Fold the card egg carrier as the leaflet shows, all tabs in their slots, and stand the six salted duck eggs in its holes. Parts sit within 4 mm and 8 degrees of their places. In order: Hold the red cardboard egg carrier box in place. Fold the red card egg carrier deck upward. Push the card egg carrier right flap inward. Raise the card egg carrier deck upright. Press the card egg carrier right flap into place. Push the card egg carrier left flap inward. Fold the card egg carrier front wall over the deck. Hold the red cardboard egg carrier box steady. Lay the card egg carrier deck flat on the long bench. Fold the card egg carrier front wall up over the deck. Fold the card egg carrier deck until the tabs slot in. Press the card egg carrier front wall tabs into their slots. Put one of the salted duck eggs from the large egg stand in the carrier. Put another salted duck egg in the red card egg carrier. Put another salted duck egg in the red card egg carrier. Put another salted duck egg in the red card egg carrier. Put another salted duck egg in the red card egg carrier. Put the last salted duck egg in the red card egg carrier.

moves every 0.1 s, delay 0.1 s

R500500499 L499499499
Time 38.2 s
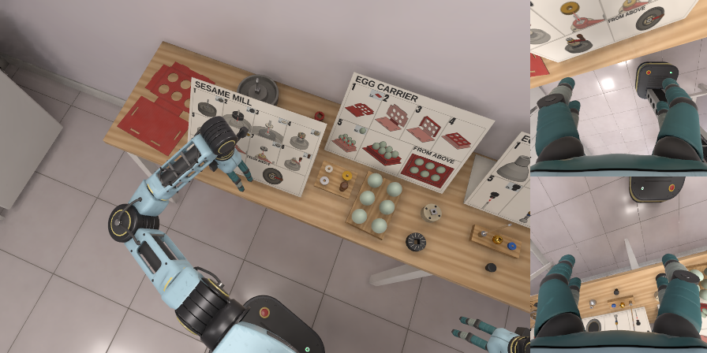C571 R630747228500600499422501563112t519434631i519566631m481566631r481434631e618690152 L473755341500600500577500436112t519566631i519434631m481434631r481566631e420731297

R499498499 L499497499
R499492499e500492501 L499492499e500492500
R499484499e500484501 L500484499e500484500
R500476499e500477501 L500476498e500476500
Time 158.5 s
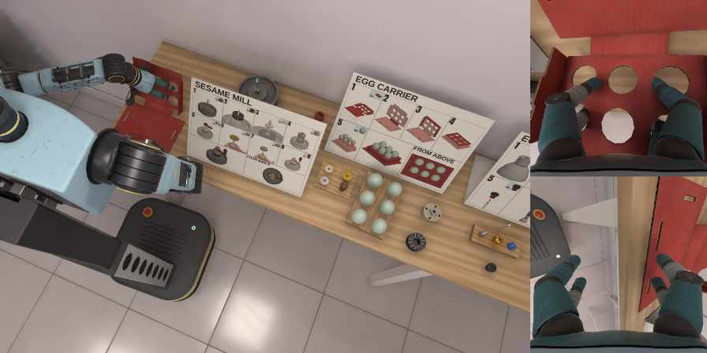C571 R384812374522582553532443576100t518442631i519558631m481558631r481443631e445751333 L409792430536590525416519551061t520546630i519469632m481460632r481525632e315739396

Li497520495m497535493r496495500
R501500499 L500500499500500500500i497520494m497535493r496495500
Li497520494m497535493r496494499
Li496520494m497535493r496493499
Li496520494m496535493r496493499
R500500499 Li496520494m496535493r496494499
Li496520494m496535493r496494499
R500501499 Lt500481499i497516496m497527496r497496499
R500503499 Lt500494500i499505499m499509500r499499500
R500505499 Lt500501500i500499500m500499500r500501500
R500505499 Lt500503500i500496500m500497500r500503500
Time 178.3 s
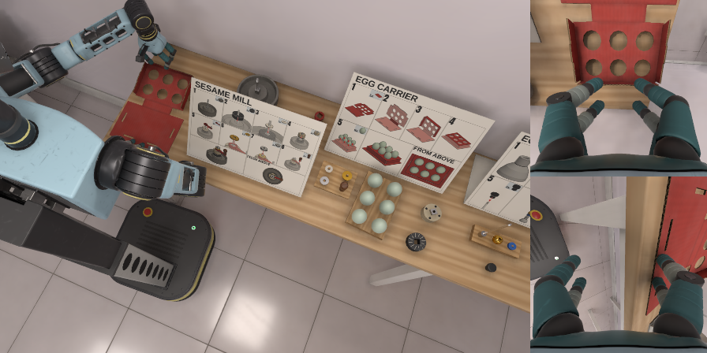C571 R384816373522581554532441574100t518442631i519558631m481559631r481443631e446760334 L411777449502600504406501535040t518528631i519472631m481471631r481529631e345731408

hold
Ri500490502m500488502
L500500500
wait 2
L503503507501500500500t500495500i500505500m500506500r500495500
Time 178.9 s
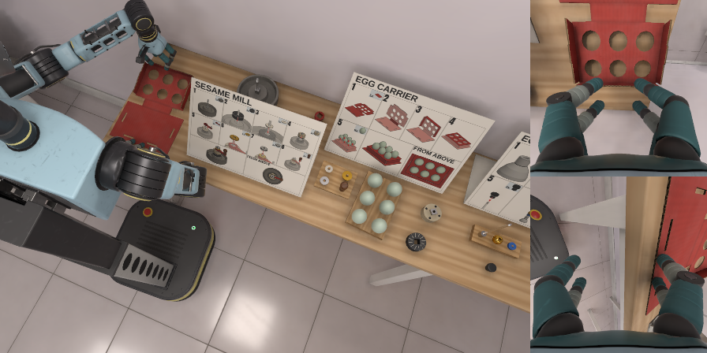C571 R384816373522581555532441574100t518442631i519558631m481558631r481443631e446760334 L411777449502600504406501535040t518528631i519472631m481471631r481529631e345732408

L505506515503500499500
L507509520504500498500t500495500i500505500m500506500r500495500
L506510521505500498500t500495500i500505500m500506500r500494500
L506512520506500498500t500495500i500505500m500506500r500495500
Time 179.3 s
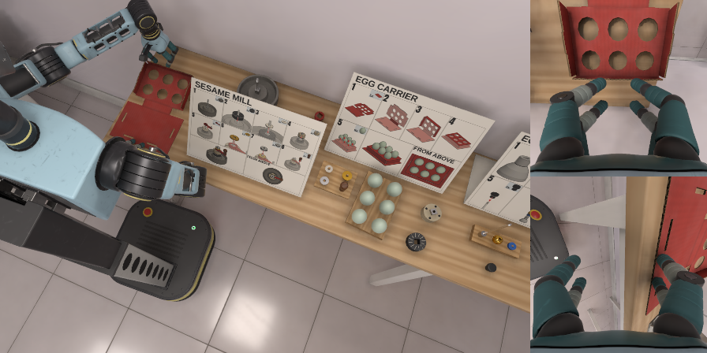C571 R384816373522581555532441574100t518442631i519558631m481558631r481443631e446760334 L413780455503600507406501535029t518522631i519477631m481478631r481523631e348729408

L505514519506500498500t500495500i500505500m500506500r500495500
L504518516506500498500t500495500i500505500m500506500r500494500
L504520514505500498500t500495500i500505500m500506500r500495500
L503522509504500498500t500495500i500505500m500506500r500495500
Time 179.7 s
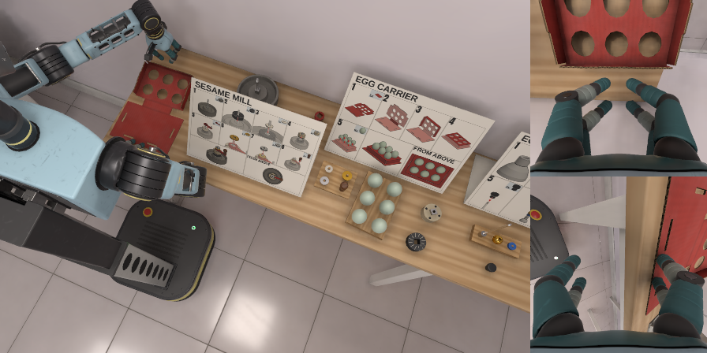C571 R384816373522581555532441574100t518442631i519558631m481558631r481443631e446760334 L415786461505599513406500535017t518516631i519483631m481485631r481517631e351728408

L502524506504500498500t500495500i500505500m500506500r500495500
L501525503t500495500i500505500r500495500
L500525503t501500500i500501500m500502500r500498500
L500525502t500495498i500508497m500509496r500491497
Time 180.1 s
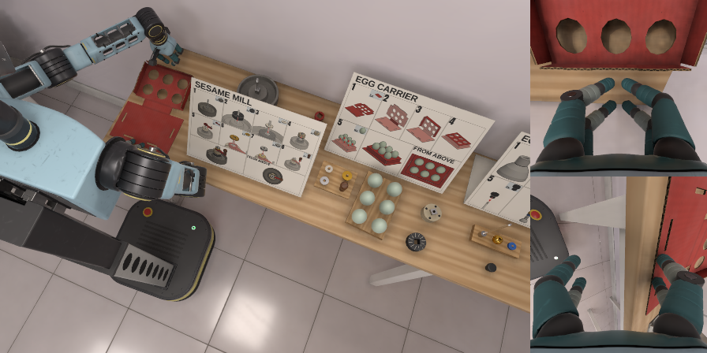C571 R384816373522581555532441574100t518442631i519558631m481558631r481443631e446760334 L416794463507598516406500535006t518511631i519488631m481490631r481512631e353729406

L501523500t501500500i500501500m500501500r500499500
L500516498t500495498i500507497m500507497r500493497
L499508496t500493497i500511495m500511495r500489495
L498503497500500500500t500491496i500513494m500513493r500487493
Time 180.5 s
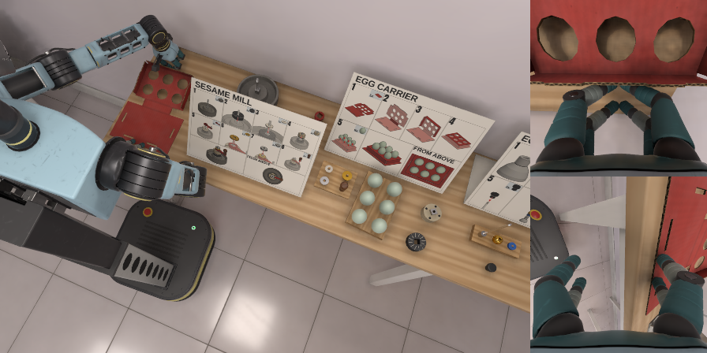C571 R384816373522581555531441574100t518442631i519558631m481558631r481443631e446760334 L416801463507598517406500535000t519507629i519494629m481495629r481507630e356729404

Rm500488503 Lt500494498i500509496m500510495r500489495
L499500499t500503502i500496503m500495502r500503502
Lt500504502
Li500496502m500495502
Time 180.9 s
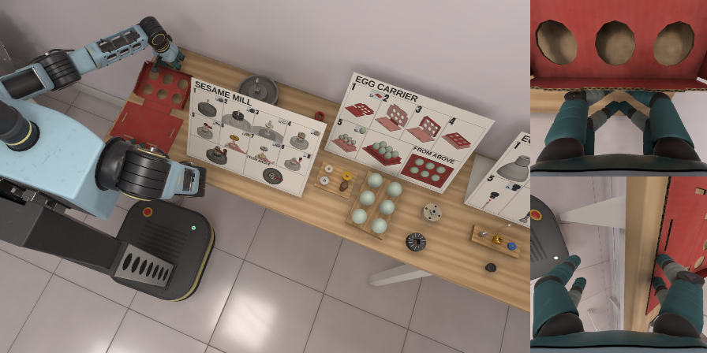C571 R384816373522581555532441574100t518442631i519558631m481558631r481443631e446760334 L416801462507598517406501535000t519508630i519492630m481493630r481509631e356729404

Rm500487502
L500500498i500499500m500499500
L500501497499500500500
Ri500490502 L499499497
L499495497498500501500
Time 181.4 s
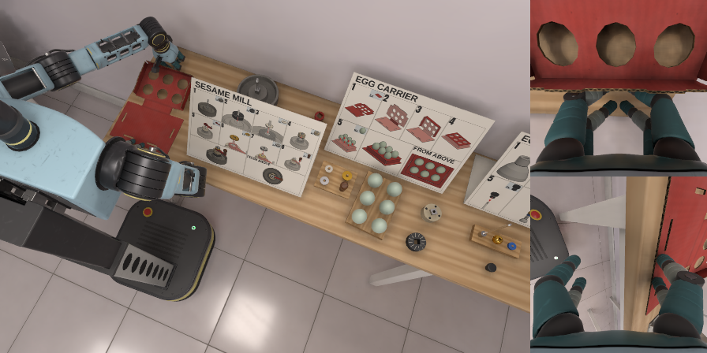C571 R384816373522581555532441574100t518442631i519558631m481558631r481443631e446760334 L416801462507599516406501535004t519510631i519490631m481490631r481510631e356729404

L498491496
L498487495498500501500t500499500
L496483492498500501500
L495479490497500501500
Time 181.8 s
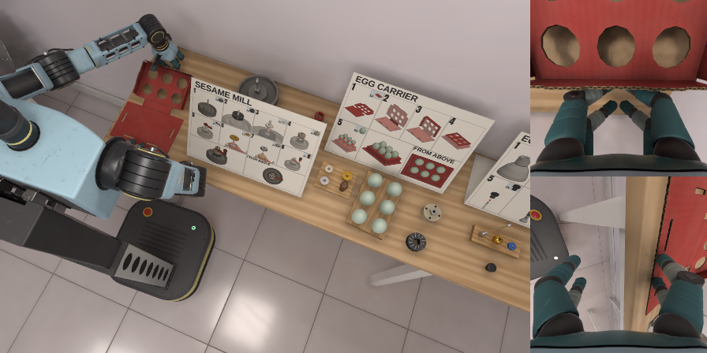C571 R384816374522581555532441574100t518442631i519558631m481558631r481443631e446760334 L415797460506599514406500535003t519510631i519490631m481490631r481510631e353730405

L495477489496500501500
L495478489495500502500i500501500
L497485491
L498492495
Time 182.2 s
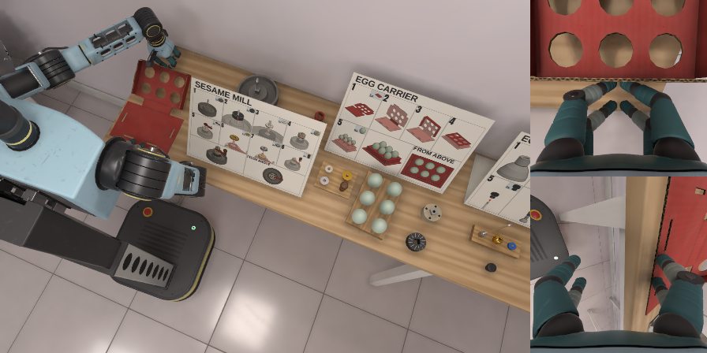C571 R384816373522581555532441574100t518442631i519558631m481558631r481443631e446760334 L414790457504599510406501535003t519509631i519490631m481490631r481510631e350731406

hold
hold
Lt500501501
L499499498
Rm500488503 L497492493499500500500
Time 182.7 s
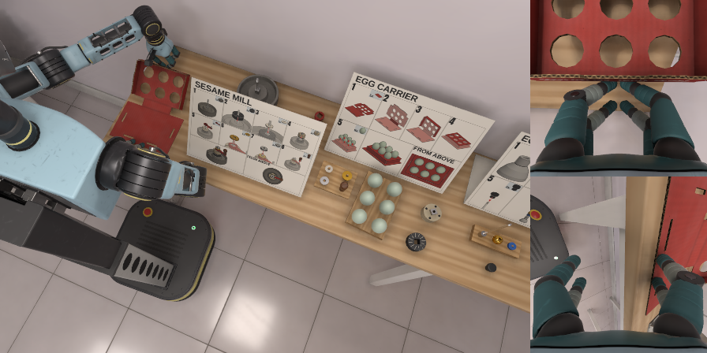C571 R384816373522581555532441574100t518442631i519558631m481558631r481443631e446760334 L414789456504600508406500535003t519510632i519491631m481490631r481510631e350731406

L495484487498500501500
L494479481497500501500
L493479477495500502500t500500499
L491483473494500502500
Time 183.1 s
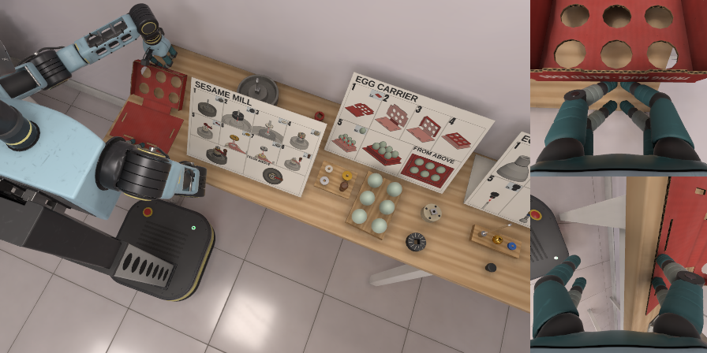C571 R384816373522581555532441574100t518442631i519558631m481558631r481443631e446760334 L412782451503600506406500535003t518510632i519491631m481490631r481510631e346733407

L488488469494500502500
L486493466494500502500
L486499462494500502500
L486503459495500502500
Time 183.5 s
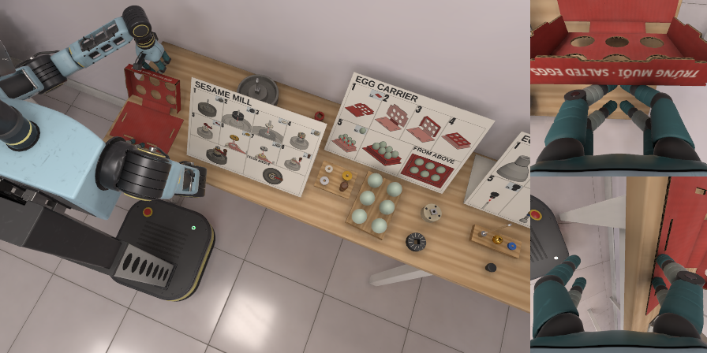C571 R384816373523581555532441574100t518442631i519558631m481558631r481443631e446760334 L407779439501600499406501535002t518510631i519491631m481490631r481510631e340738405

L485507457496500502500
Rm500487502 L486507461496500502500e480513493
L487506467t500500501i500499500e481506499
L489505471e481501503
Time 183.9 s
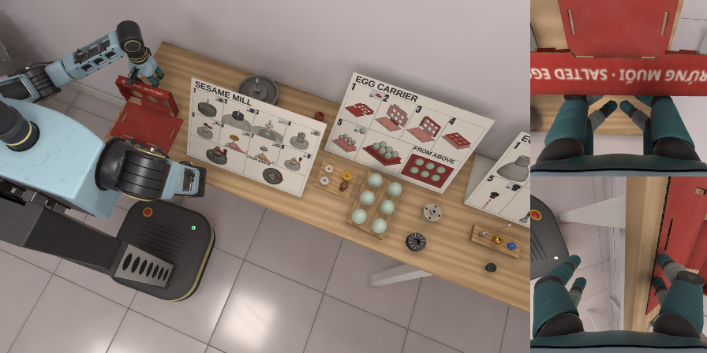C571 R384816373522581555532441574100t518442631i519558631m481558631r481443631e446760334 L403781427499600496406501535002t518510631i519491631m481490631r481510631e335743402

L490505471e482501503
L491506473e483499503
L492507477e486498504
L495506485e491498503
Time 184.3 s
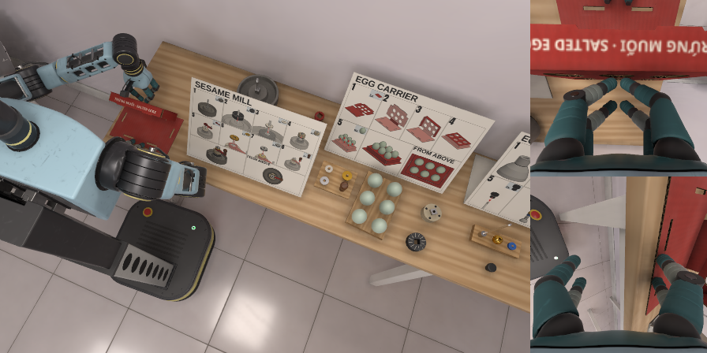C571 R384816373522581555532441574100t518442631i519558631m481558631r481443631e446761334 L400783418499600495406500535003t518509632i519490631m481490631r481510631e328743403

hold
hold
Ri500491503 L500500499499500500500
Lt501500499
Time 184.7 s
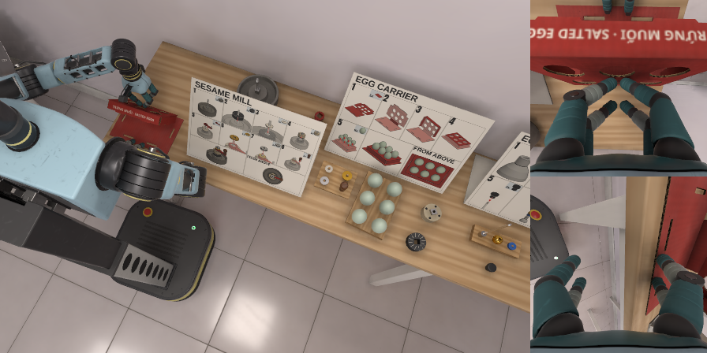C571 R384816373522581555532441574100t518442631i519558631m481558631r481443631e446761334 L399784415498600494406500535003t518510632i519490631m481490631r481510631e326742404

hold
L500497499
Ri500490502 L500495498e499495505
L499493496e497493507
L498493494t500501500e496492507
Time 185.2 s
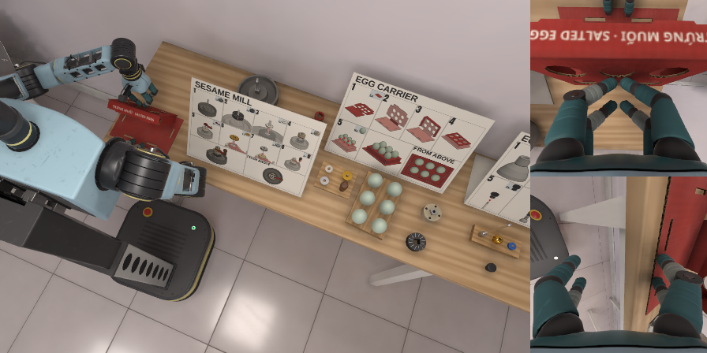C571 R384816373522581555531441574100t518442631i519558632m481558631r481443631e446761334 L399783415498600494406501535003t519509631i519490631m481490631r481510631e326742404

L498496493e496494505
L498500494e497495504
L500504497t500501501e498495504
Rm500488503 L500505500e499495504
